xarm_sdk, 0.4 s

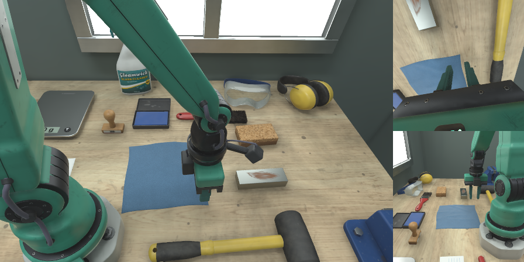R 236 -119 62, 0 0 -100, -65 -76 0, 28. Camera 13 -289 514, 53 47 -70, 68 -74 3
arm.set_servo_cartesian([236.3, -119.3, 61.8, -180.0, -0.1, -40.9])
arm.set_gripper_position(220)

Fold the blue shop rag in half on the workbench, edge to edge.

arm.set_servo_cartesian([236.5, -120.4, 23.3, -180.0, -0.1, -40.9])
